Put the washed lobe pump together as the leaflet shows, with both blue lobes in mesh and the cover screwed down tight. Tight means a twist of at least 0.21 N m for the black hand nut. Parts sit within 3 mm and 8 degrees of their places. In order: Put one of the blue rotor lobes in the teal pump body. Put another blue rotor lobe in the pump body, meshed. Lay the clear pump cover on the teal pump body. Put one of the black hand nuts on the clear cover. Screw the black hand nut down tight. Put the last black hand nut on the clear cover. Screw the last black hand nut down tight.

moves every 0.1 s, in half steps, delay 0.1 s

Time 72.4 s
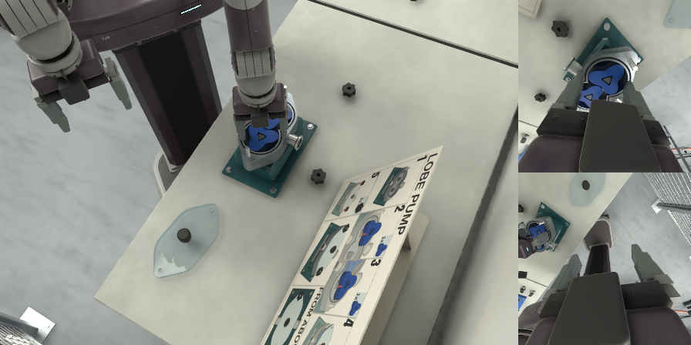C562 R420655363500600500407500462094e396545401 L485707384500600500400500497075e482582397

L501468503
L502464504
L510462511
L518464520
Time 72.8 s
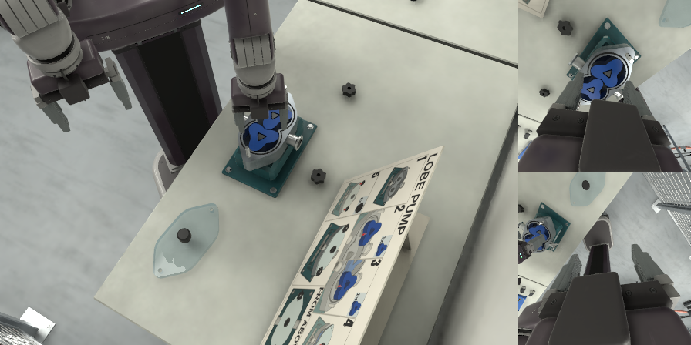C562 R420655363500600500407500462094e396545401 L485700384500600500400500497075e482576400

L531472530500498500500
L541480538500494500497
L546490541500482500500
L549496543500472500496
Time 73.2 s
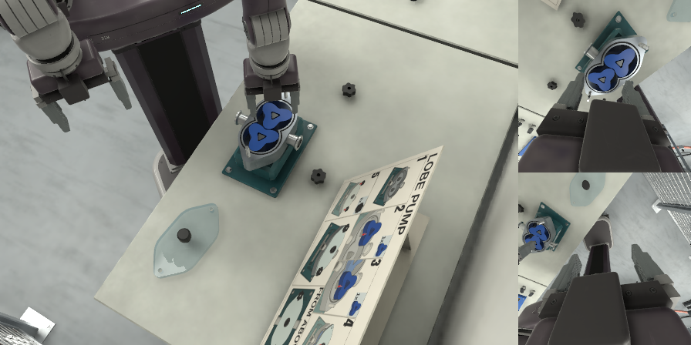C562 R420655363500600500407500462094e396545401 L492695390500600499400500493072e486571406

L550500545501466498500
L550500545501466498495
L550502545500466500500
L549502543500466500495
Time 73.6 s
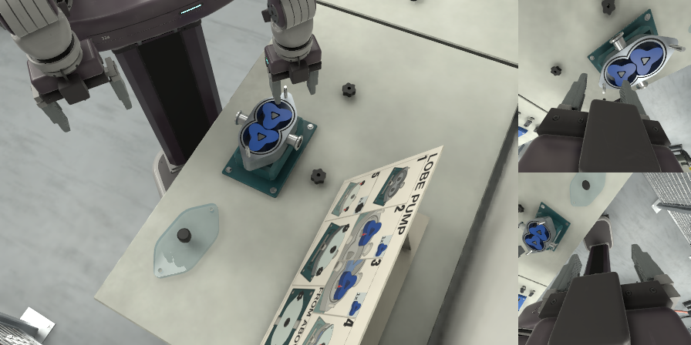C562 R420655363500600500407500462094e396545401 L502695399500600499405500470062e495570411

L551502544500464500500
Re499500502 L551502544500466500495e534504536
L549500543501466498500e533504538
L547502546503466499500
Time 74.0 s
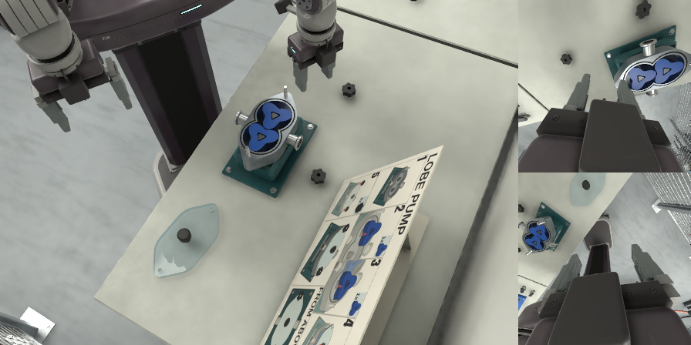C562 R420655363500600500407500462094e396545401 L513696408500600499415499448052e503570418

L547504546502466501500
L551506544500466500500
L549512543501466498500
L545522542501466498497
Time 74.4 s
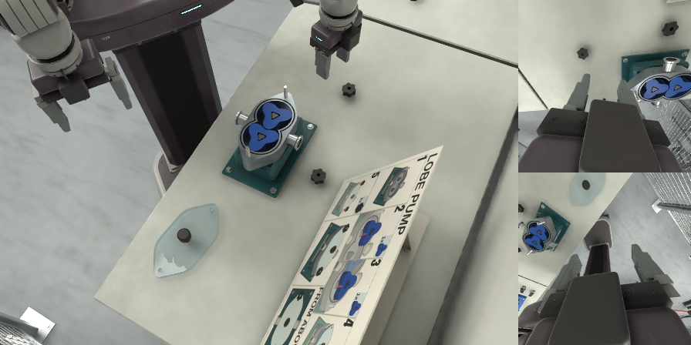C562 R420655363500600500407500462094e396545402 L523697417499600499430499428052e511571425

L541532538501464498500
Re500498500 L537540531501466498500e537540520
Re500498500 L527550525501476498500e526550515
Re500498500 L518552517501488498500e516554512
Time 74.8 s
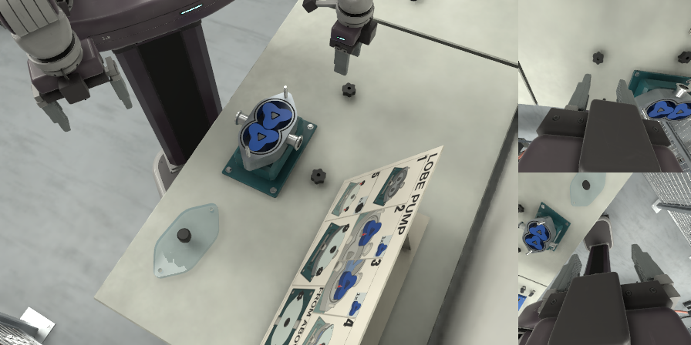C562 R420655363500600500407500462094e396545402 L532704424499600500449500414049e520577430

Re500498500 L510552511e509552508
Re501498498 L505546507498498499500e506548506
Re501498498 L501542505e501544505
Re501498498 L502536504e500538504
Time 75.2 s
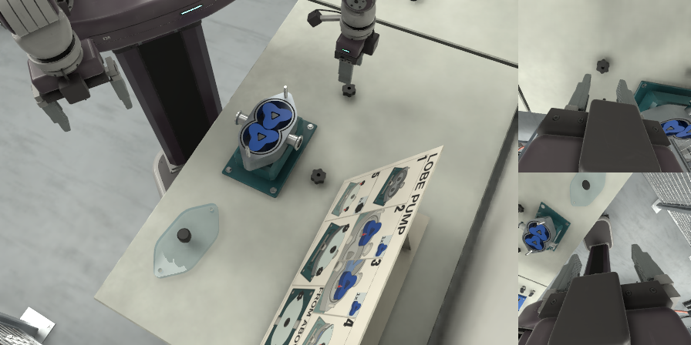C562 R420655363500600500407500462094e396545401 L534715426500600500453500412049e523588432

Re498504503 L501532503
L501526503
Re498500503 L501520503e499522502
Re500496500 L501514503e496516502
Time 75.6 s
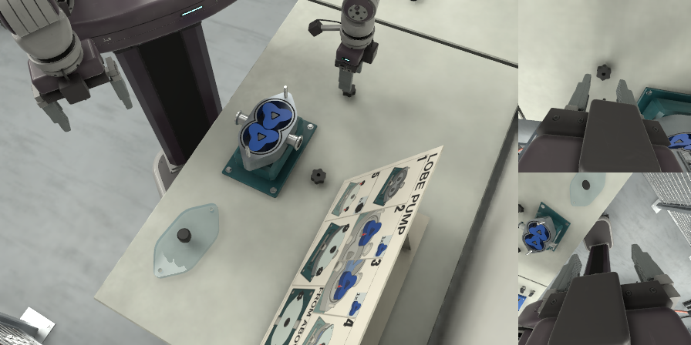C562 R420655363500600500407500462094e396545402 L535722427500600500453499412049e523596432

L498510503e502512501
Re501496498 L499506502e500506500
L499502502e501504498
Le498500499
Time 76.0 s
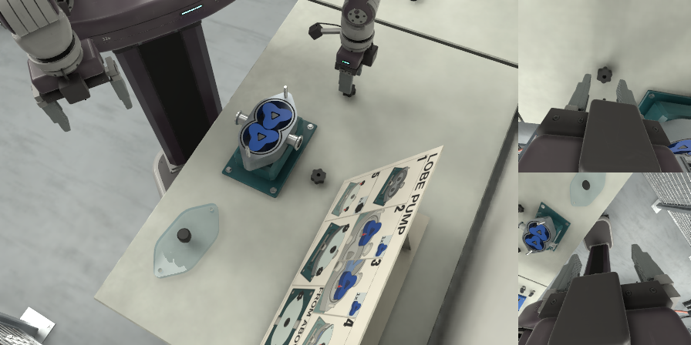C562 R420655363500600500407500462094e396545401 L535724427500600500453500412049e523598433

hold
hold
hold
hold
L498498499
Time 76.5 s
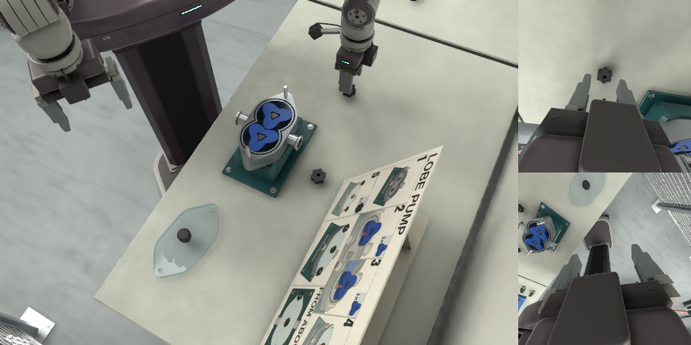C562 R420655363500600500407500462094e396545401 L535724427500600500453500412049e523598433

hold
hold
L497498501
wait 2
R501504498500498500500
R503512495500496500500
R508524486500492500500
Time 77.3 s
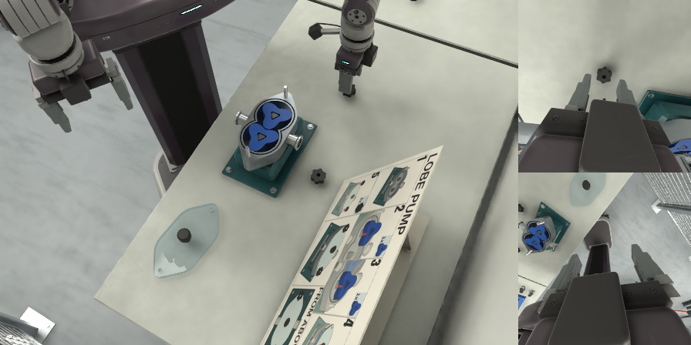C562 R420656363500600500408500461094e397545401 L535724427500600500453500412049e523598433

R515536479500488500490
R522550471498484499500
R526562467498480499479
R530570460498476499500
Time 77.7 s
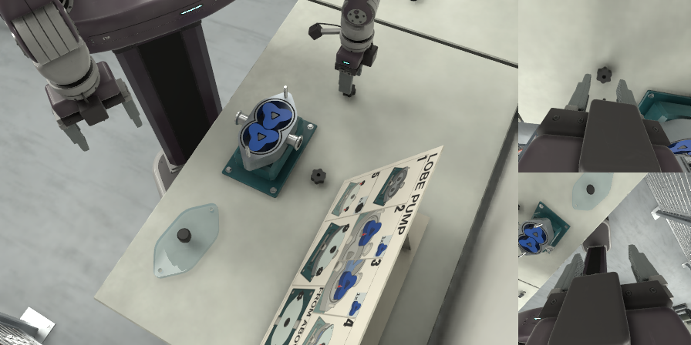C562 R424665358500600500412500453072e402549392 L535724427500600499453500412049e523598433

R531576458500474500487
R535580456498474499500
R535580456499474497491
R534580457499472497500
